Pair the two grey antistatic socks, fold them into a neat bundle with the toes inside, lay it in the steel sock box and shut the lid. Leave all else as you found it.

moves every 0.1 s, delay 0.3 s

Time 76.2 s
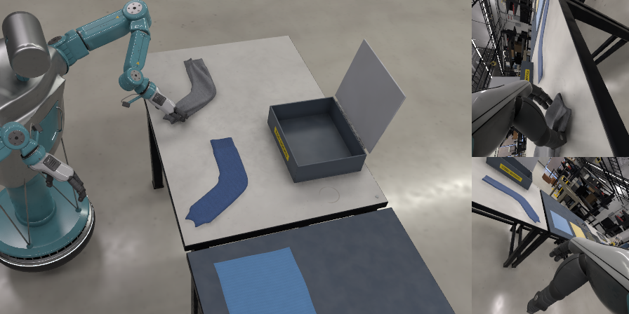C548 R400809485501600499594499465093t515493624i522601625m504601625e321783451 L471844604541582541423506564059t513491624i520416626m504417626e432785670

Li500510500m500509500
Lt503488500i500511500m500505500
L500503501t503489500i500513500m500505500
Lt502489500i500508500m500506500
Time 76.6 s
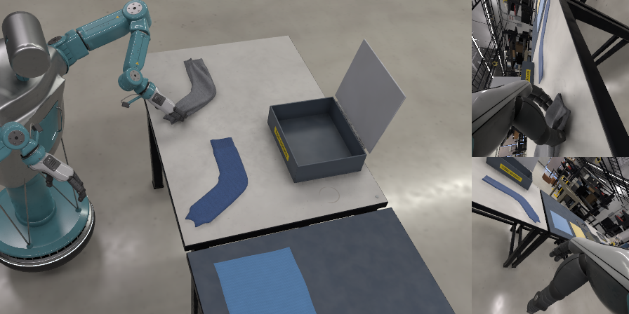C548 R400809485501600499594499465093t515493624i522601625m504601625e321783451 L471844604541582540423507564049t512486624i521421626m504423626e432785670

L500503502t502495500i501509499
Lt502495500i501511499m500506500
Lt501495500m500506500
L499503501t501494500i500510499m500506500
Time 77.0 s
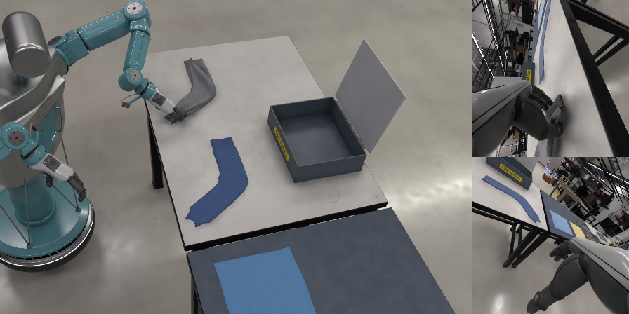C548 R400810485501600499594499465093t515493624i522601625m504601625e321783451 L471843603542581540423508564032t514476625i520427627m504430626e432785671

L499503502t501495500i500512499m500506500
Lt500494500m500506500
Lt500494500i500511499m500506500
Lt500494499i500513498m500506499
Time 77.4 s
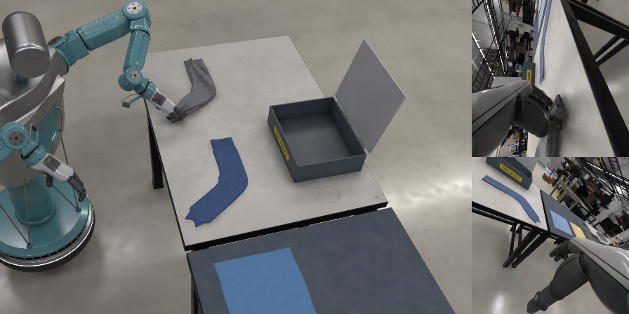C548 R400810485501600499594499465093t515493624i522601625m504601625e321783451 L471843604542581540423509564022t515470625i521430627m504437626e432785671

Lt500493499i500513498m500506499
Lt501493499i501514498m500506499
Li501513498m500506500
Lt501498499i500514497m500506499
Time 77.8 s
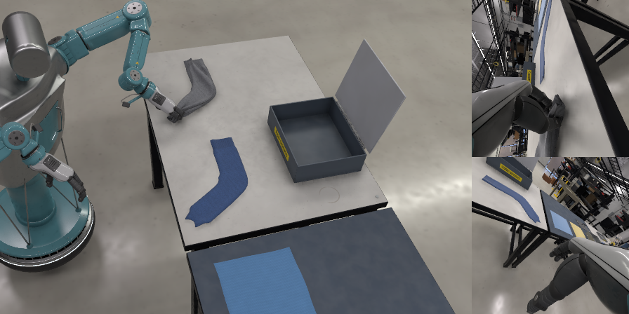C548 R400810485501600499594499465093t515493624i522601625m504601625e321783451 L471843604542582540423509564010t515465625i521435628m504444626e432785671

Lt501496499m500503499
Lt502483494i498517494m500506496
Lt503470489i498522491m500509495
Lt505462483i497527487m501512493
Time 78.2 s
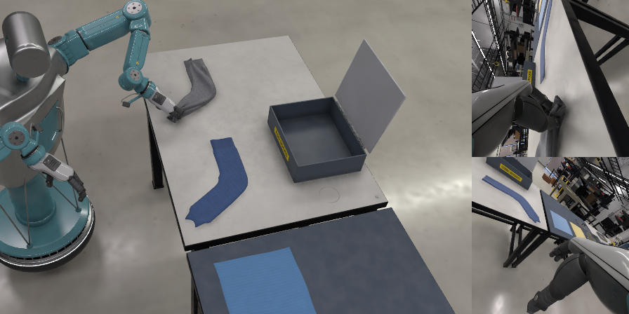C548 R400809485501600499594499465093t515493624i522601625m504601625e321783451 L472843604542581540423509564006t515464626i522440628m504447627e432785671

Li498526488
hold
L498504501500500501500
hold
L498504501500500502500
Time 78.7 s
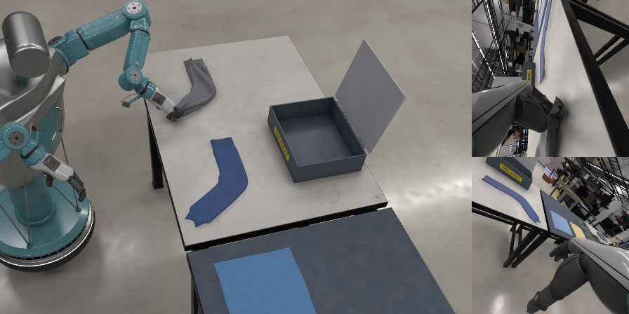C548 R400809485501600499594499465093t515493624i522601625m504601625e321783451 L471843604542581540423509564003t514464625i521445627m505446627e432785671

L499502501499501504500
L499501501497501505500
L499499502496500505500
L499498502496500506500
L500497502496501506500
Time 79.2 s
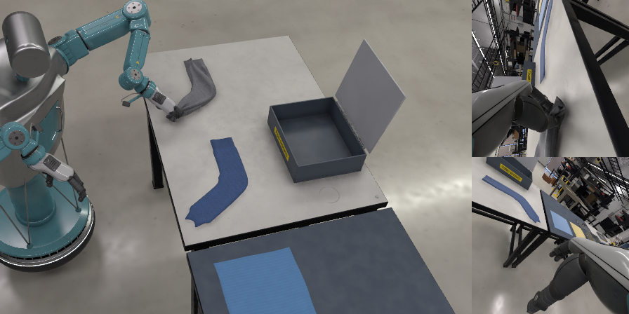C548 R400810485501600499594499465093t515493624i522601625m504601625e321783451 L471843604541582539423508564003t515463625i522445627m506446627e431785672

L501495502495501506500t503471488i497521491m499512494
L502494502494500506500t502478492i498516493m498509495
L502493502494500507500t502480493i498514494m498509496
L502494502494501508500
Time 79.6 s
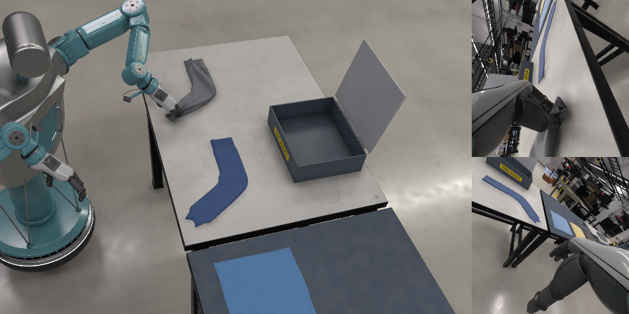C548 R400809485501600499594499465093t515493624i522601625m504601625e321783451 L471842604535588534423506564003t515464625i522446627m506446627e429785675

L502494502493500508500m501509496
L503494502493500508500i497514495
L503493503493500508500
L502494503493501508500
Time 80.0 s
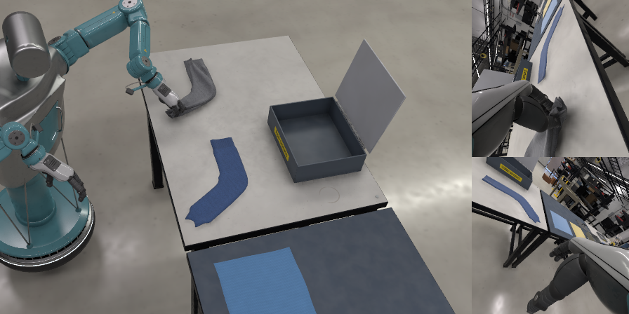C548 R400809485501600499594499465093t515493624i522601625m504601625e321783451 L471840605526593526423504564004t514464625i523446627m503445627e426785680

L502494504492501508500
L503494505491500508500
L504494505491499509500
L504494505491499509500
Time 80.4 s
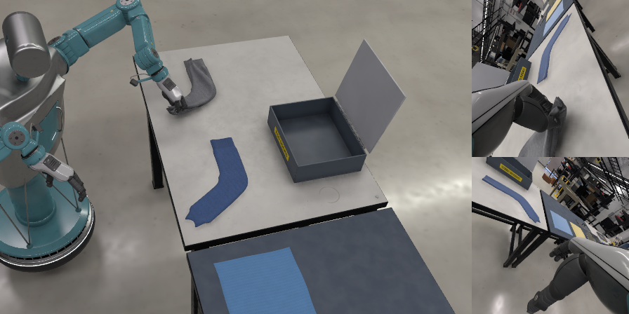C548 R400809485501600499594499465093t515493624i522601625m504601625e321783451 L472838606515598516423501564004t514464625i520445627m504446627e424786683

L504494505490499508500
L504494506490499508500
L504496505492500506500
L502498502496500503500
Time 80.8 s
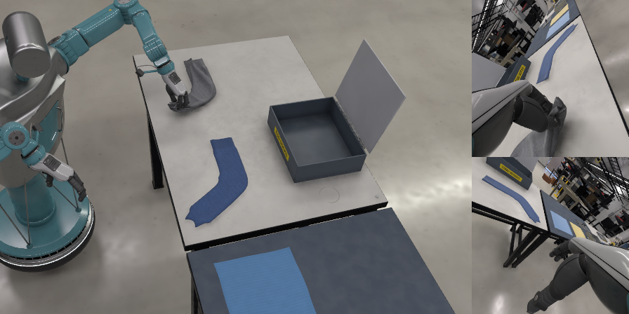C548 R400809485501600499594499465093t515493624i522601625m504601625e321783451 L473835607502600503423500563004t514464626i520445627m504446627e421788687

hold
hold
hold
L502498503496500503500
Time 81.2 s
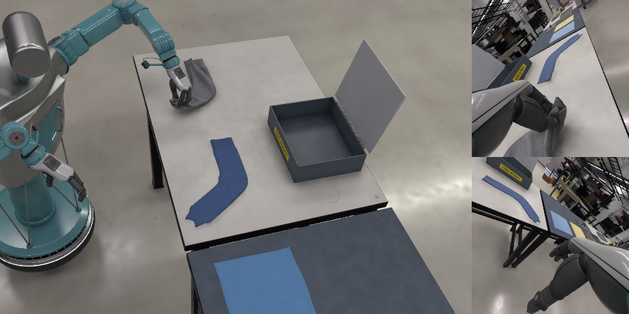C548 R400809485501600499594499465093t515493624i522601625m504601625e321783451 L474833609494599492422500563004t514464625i520445627m504446627e419790690

L504496505492499507500
L506495507490499509500
L506495507489499509500
L506495507489499508500
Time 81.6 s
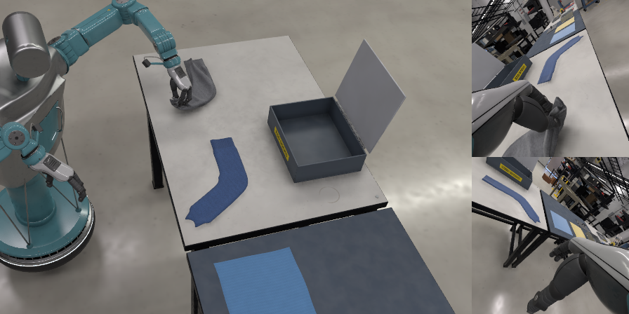C548 R400810485501600499594499465093t515493624i522601625m504601625e321783451 L474833609491599488422501563004t514464625i520445627m504446627e419790690

L506496507489499508500
L507497507490499508500
L507497508490498508500
L506497508490498508500
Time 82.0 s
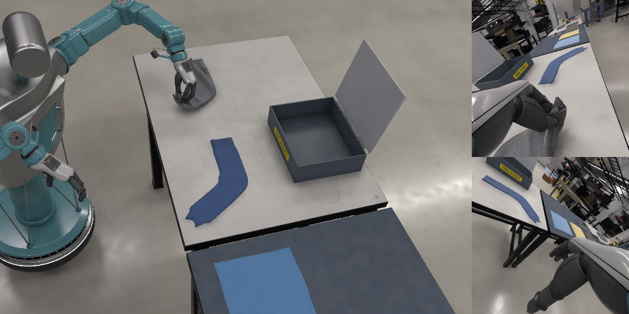C548 R400809485501600499594499465093t515493624i522601625m504601625e321783451 L476830611479594473421501561004t514464625i520445627m504446627e418792692

L506496508489498508500
L507497508489498508500e499501501
L507498508490497507500e499499500
Re500501500 L507499507490497507500
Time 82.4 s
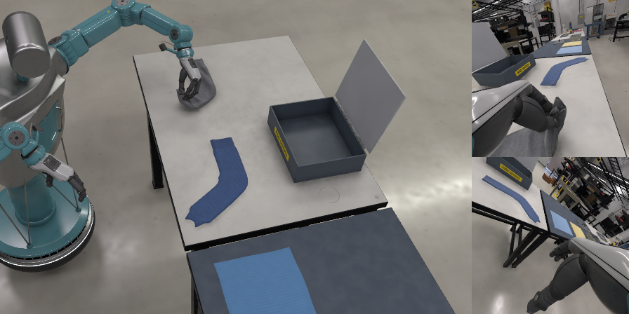C548 R400809485501600499594499465093t515493624i522601625m504601625e321783451 L478829614470586459420500560004t514464625i520445627m504446627e417794693

L507500508490498507500e502504499
Re502504499 L509501508491498507500
L507496509491498506500t503477491i499517493m500509495
L505502511492497506500t503478493i500516494
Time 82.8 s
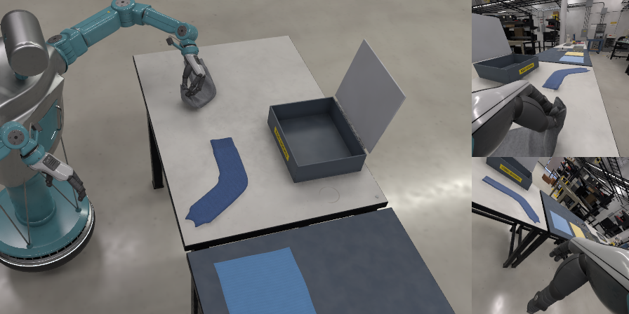C548 R400810485501600499594499465093t515493624i522601625m504601625e321782451 L481828617463575445417501556004t514464625i520445627m504446627e417796693

L508502511492496506500t503480494i500515495m500508496
L507503513492495505500t503480493
L506504514492495504500
L507506515493495504500t503479493m501509496e497501502
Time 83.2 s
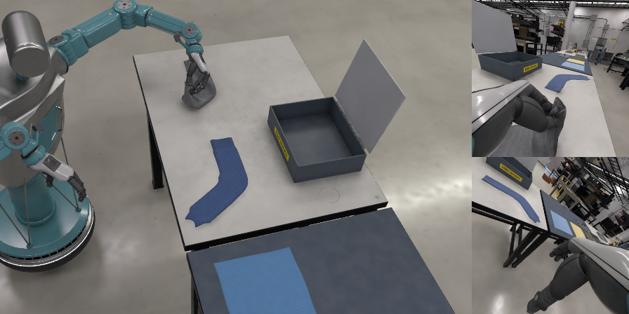C548 R400810485501600499594499465093t515493624i522601625m504601625e321783451 L484827620459564435415500553004t514464626i521446627m503446627e417798693

L507507516494495504500
L506506515496496502500
L506509514498496501500
L507509512499497501500
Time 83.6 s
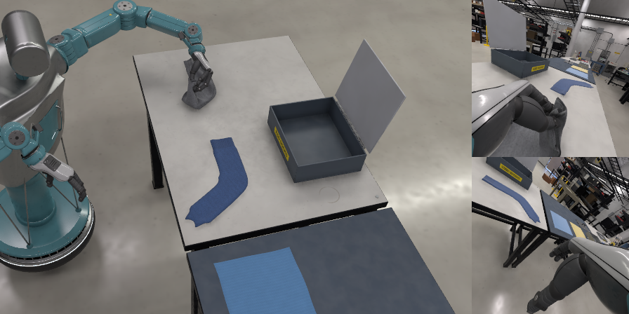C548 R400809485501600499594499465093t515493624i522601625m504601625e321783451 L487829626460553425412500547004t514465626i521446627m503446627e416799694

L505510512500497501500
L504510511500498500500
L503509511500498500500e499507502
L502506506
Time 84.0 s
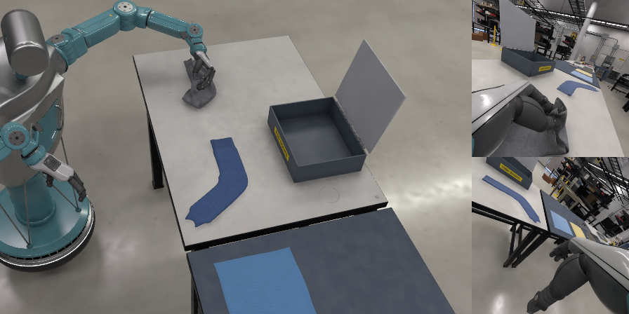C548 R400810485501600499594499465093t515493624i522601625m504601625e321782451 L490832632463550422410500543004t514465626i521447627m503446627e416800694

hold
hold
hold
hold
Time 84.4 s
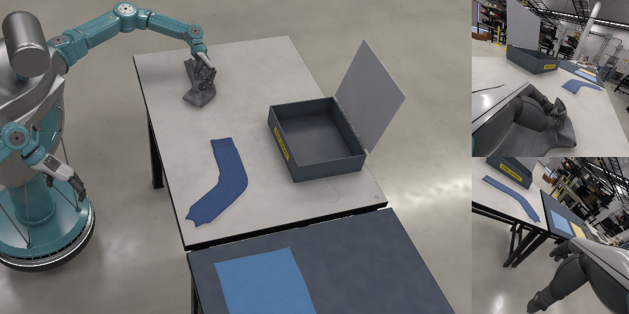C548 R400810485501600499594499465093t515493624i522601625m504601625e322783451 L491835635465550421409499541004t514465626i521447627m503446627e416803694

hold
L501501502
L502502505500500499500
L503502506501500499500
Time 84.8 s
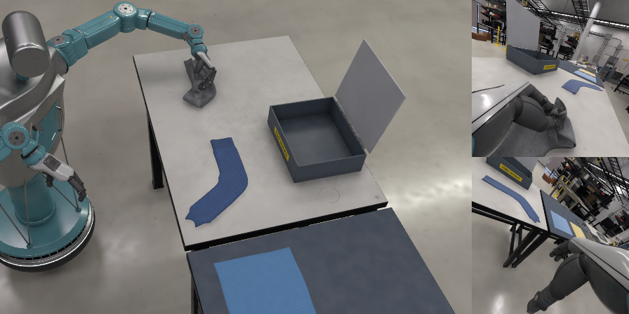C548 R400809485501600499594499465093t515493624i522601625m504601625e322783451 L491835635465550421409500541004t514465626i521447627m503446627e416803694

L503501505
L502501504
L501501505501500500500t503479493
L501501505t503484495i499510496m501506497
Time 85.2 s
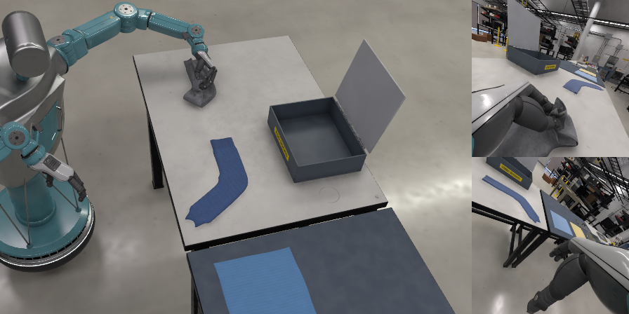C548 R400810485501600499594499465093t515493624i522601625m504601625e322783451 L491836637465551421409500541004t514465626i521447627m503446627e416803694

L501501504t502490497i499504498m501503497
L501502503t502500499i500495499m501495498
L502501502501500499500t501496498i499500498m501500498
L502501502t501501499i500496498m500495499
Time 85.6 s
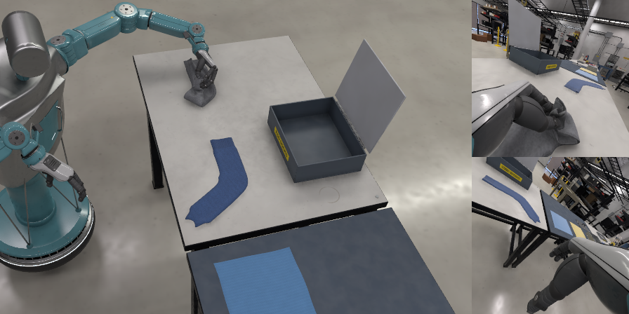C548 R400809485501600499594499465093t515493624i522601625m504601625e322783451 L492836639465552422409500541004t514465626i522446627m503446627e417803693

L502500503t501500499i500498499m500498500
L502500504501500500500t501506499i500492499m500492499
L502500504t501503499i500496499m500497500
L502500504502500499500t500507500i500494500m500495500
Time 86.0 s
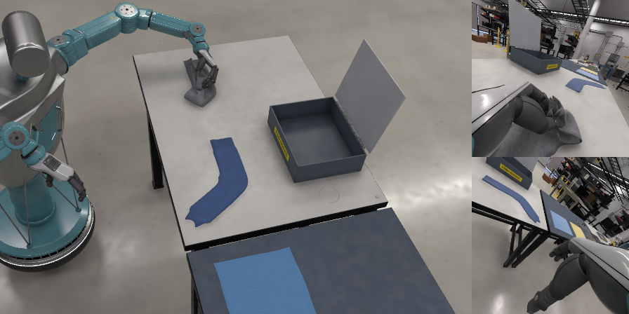C548 R400809485501600499594499465093t515493624i522601625m504601625e322783451 L493837640465553422409500541008t515465625i521442625m504442625e417803693

L502500504i500497501
L502500505i500497501m500496500
L502500505501500500500t500503500i500497500m500496500
L502500505502500499500t500503500i500498500
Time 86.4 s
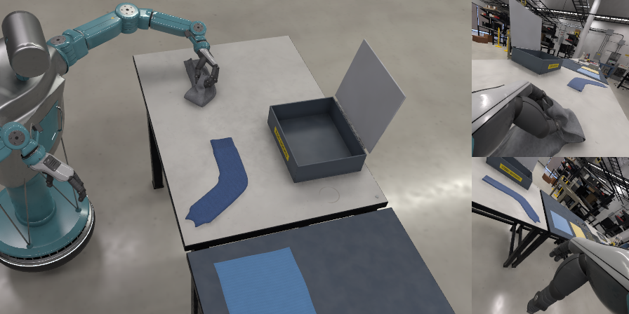C548 R400809485501600499594499465093t515493624i522601625m504601625e322783451 L494837642466554423409500541019t515470624i521436624m504436625e418803693

L503500506i500498500m500497500
L503500507t500503500i500498500m500498500
L503501507501500500500m500498500
hold
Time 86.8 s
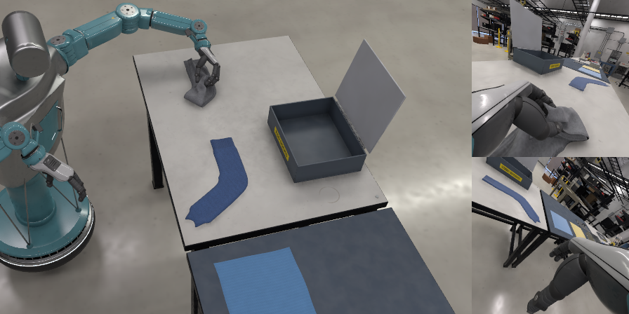C548 R400809485501600499594499465093t515493624i522601625m504601625e322783451 L494837644466556424409500541026t515473624i521433625m504432625e418802692

hold
L501500500
hold
L500500500
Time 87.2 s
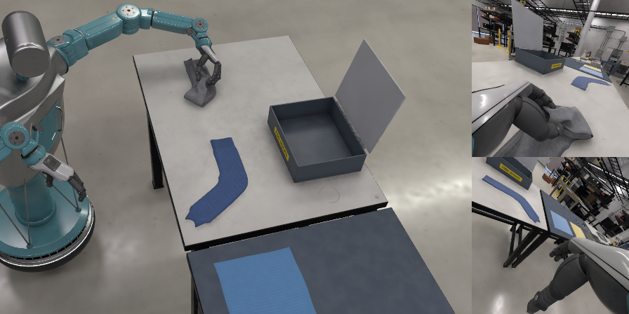C548 R400809485501600499594499465093t515493624i522601625m504601625e322783451 L495837646466557425409500541031t515476624i521431625m504430625e419802691

hold
Lt500503500i500497500m500497500
L501500501
L502500502501499499500t500506500i500494500m500494500
L502499502t500505500i500495500
L501499503t500505500i500495500m500495500
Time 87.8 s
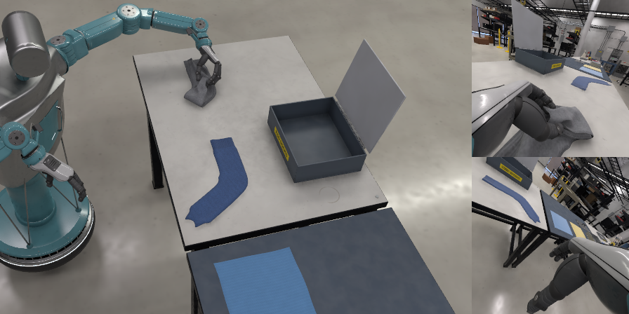C548 R400809485501600499594499465093t515493624i522601625m504601625e322783451 L496837646466557425409500541032t515476624i521430625m504429625e419802691

L501498503t500507500i500493500m500494500
L501498503t500505500i500495500m500496500
L501497504501499500500t500509500i500491500m500492500
L500496505501498500500t500503500i500497500m500497500
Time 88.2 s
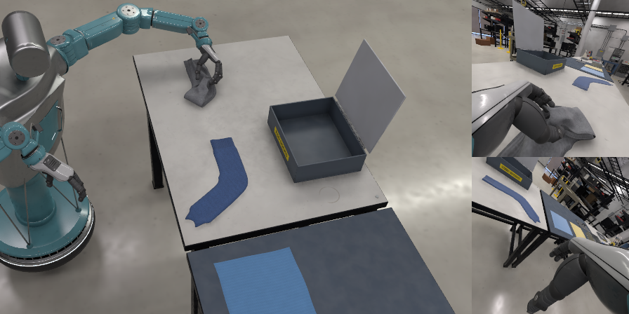C548 R400809485501600499594499465093t515493624i522601625m504601625e322783451 L496837647468558425408500540044t515482624i521424625m504424625e420802691

L498495507501497500500t501508500i500493500m500493500
L497493508502496499500t501503500i500498500m500497500
L497489509503495499500t500508500i500493500m500492500
L497487510503494499500t500503500i500498500m500497500
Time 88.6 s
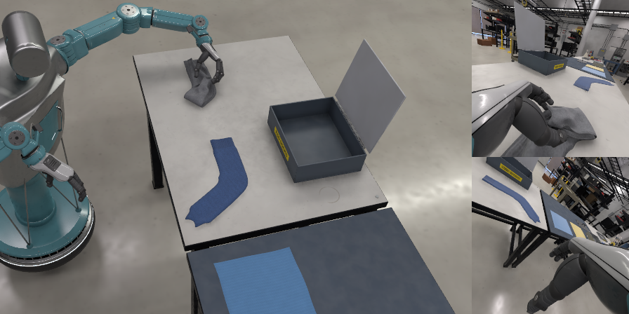C548 R400810485501600499594499465093t515493624i522601625m504601625e322783451 L497835649469559425408500539059t515490624i521416625m504416625e419802691

L496486512503493499500t500507500i500493500m500493500
L495488514503493499500t500503500i500498500m500498500
L495492515503492499500t500508500i500492500m500493500
L494496517503490500500t500503500i500497500m500498500
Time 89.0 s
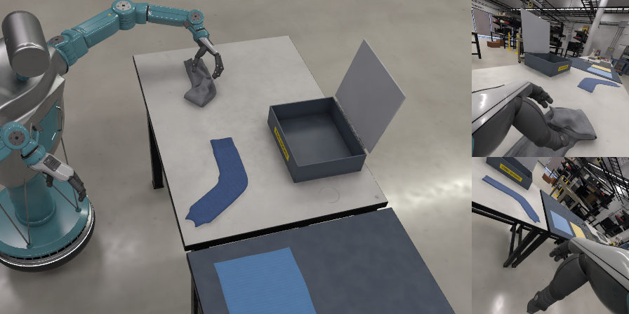C548 R400809485501600499594499465093t515493624i522601625m504601625e322783451 L496831653475562425405500532071t515496624i521410625m504410625e414800696

L491499521504488500500t500507500i500493500m500492500
L489500524504486500500t500502500i500498500m500497500
L488501526505485499500t500507500i500493500m500492500
L487501526505485499500t500503500i500497500m500497500
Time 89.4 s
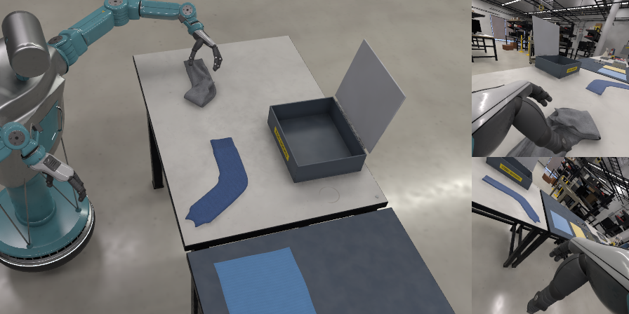C548 R400810485501600499594499465093t515493624i522601625m504601625e322783451 L494828659484565426402499520083t515503624i522404625m504405625e406800701

L487501524504486500500t500506499i500494499m500493500
L489501520504487500500
L492502517504489499500
L494504514503491498500
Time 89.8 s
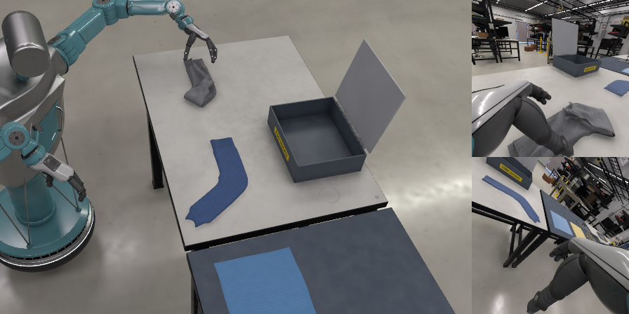C548 R400810485501600499594499465093t515493624i522601625m504601625e322783451 L489828670501570429400500499096t515508624i522397625m504398626e393806708

L496505512503493498500
L496506511503494498500
L497506510502495498500
L497507508502495498500
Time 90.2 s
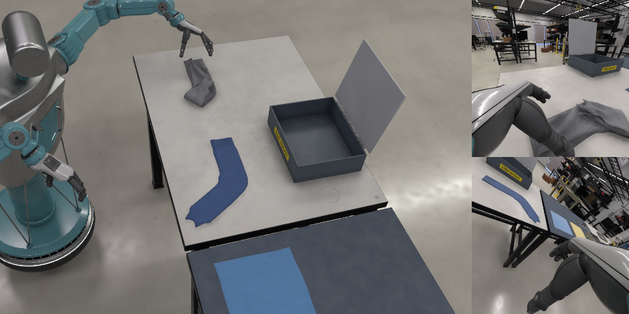C548 R400809485501600499594499465093t515493624i522601625m504601625e322783451 L486829677513574434402502482096t515512623i522395625m504394626e385809710

L497507505502495499500
L498507504502496499500
L499506503501497499500
L499504503501497499500
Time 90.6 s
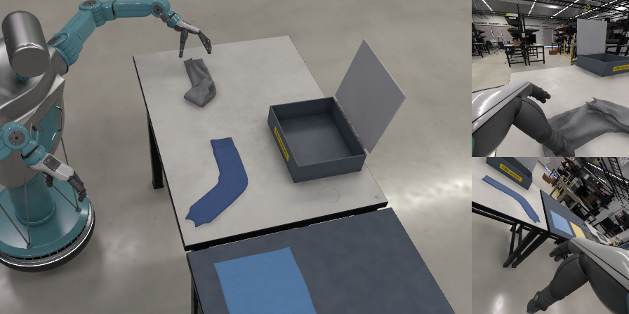C548 R400809485501600499594499465093t515493624i522601625m504601625e322783451 L485832682521575438404505474096t515512623i522395624m504394626e380811711

hold
L500500500
hold
hold
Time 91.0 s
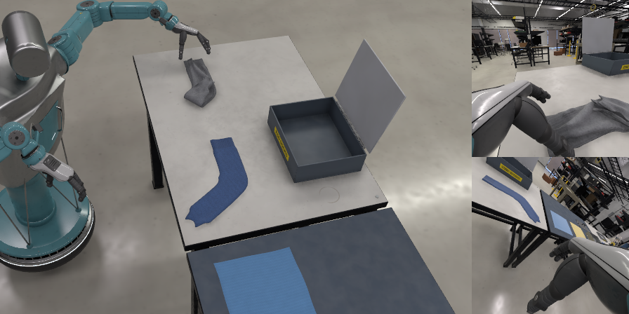C548 R400809485501600499594499465093t515493624i522601625m504601625e322783451 L484835683525576440405507469096t515512623i522395624m504394626e377812711

Re497494501 L503498493501500501500e504492500
L506496485503500502500e509491499
L507495480504500502500e514492498
L509496479505500503500
L510495476506501504500
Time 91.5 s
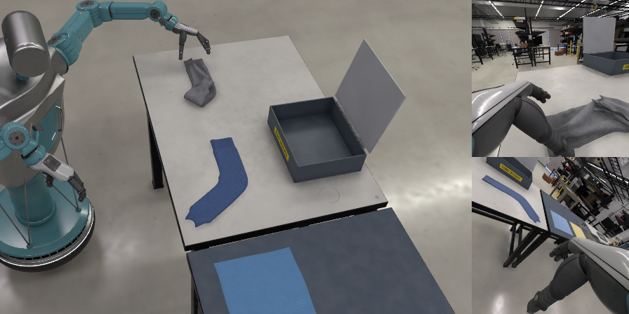C548 R400810485501600499594499465093t515493624i522601625m504601625e321782451 L485834682525577441405507469096t515512623i522395624m504394626e378811711

L509495474506501504500
L508496473507500504500
L509498473507500505500
L509498473507500505500
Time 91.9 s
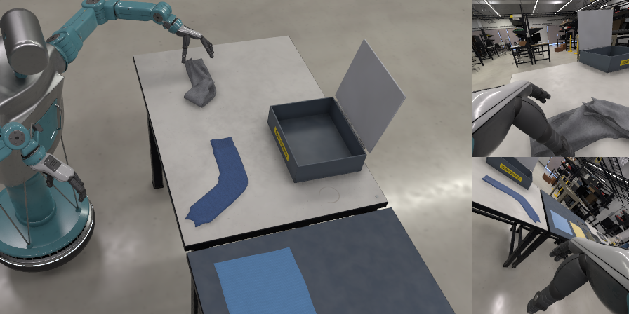C548 R400810485501600499594499465093t515493624i522601625m504601625e321781451 L488832674521582447405505470096t515512623i522395624m504394626e385807710

L508499474508500505500
L507501475507500504500
L507504475506501502500
L506508476506501502500
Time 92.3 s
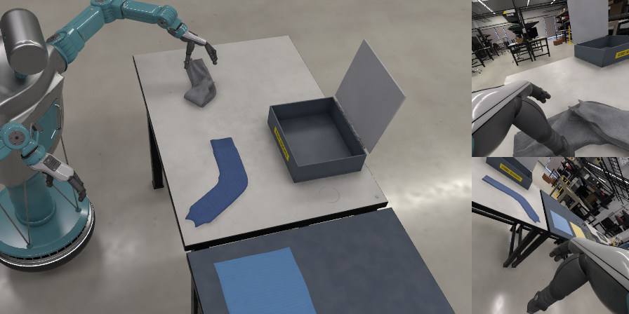C548 R400810485501600499594499465093t515493624i522601625m504601625e321781451 L492832663515588455405501470096t515512623i522395624m504394626e395802707

L505511478505501502500
L504511481505501501500
L503510484505501501500
L500506488
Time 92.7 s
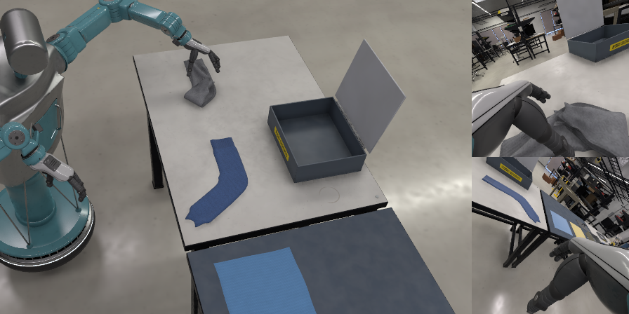C548 R400809485501600499594499465093t515493624i522601625m504601625e321781451 L494833653511593464404500471096t515512623i522395624m504394626e404798702

L496503492502500501500
L492502495
L490501495
L490501496
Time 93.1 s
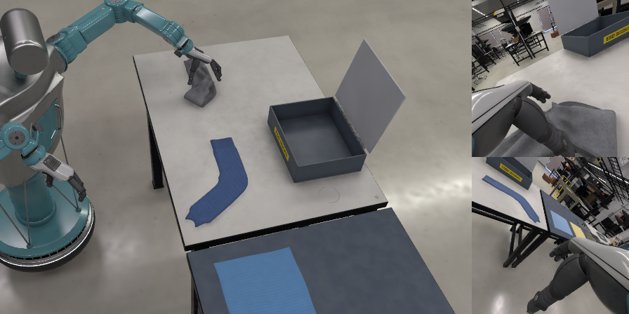C548 R400810485501600499594499465093t515493624i522601625m504601625e321781451 L496837646509595469404500472096t515512623i522395624m504394626e409795699

L491500497
L492500497
L492500497
L492500498
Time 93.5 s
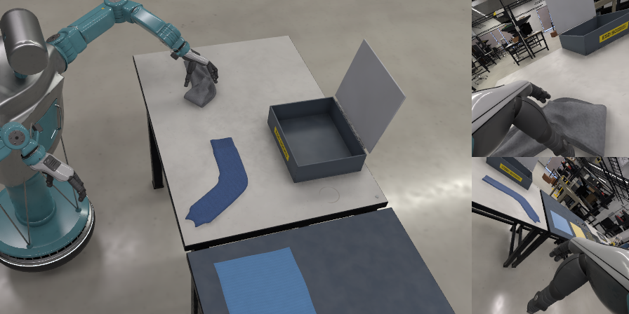C548 R400809485501600499594499465093t515493624i522601625m504601625e321781451 L492838644508595470404500472096t515512623i522395624m504394626e408796699

L493500498
L494500499
L494501499
L495500499
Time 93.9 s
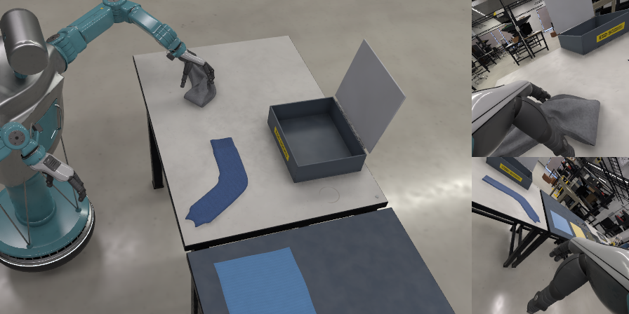C548 R400810485501600499594499465093t515493624i522601625m504601625e321781451 L488838643508595470404500472096t515512623i522395624m504394626e407796700

L496500500
hold
hold
hold
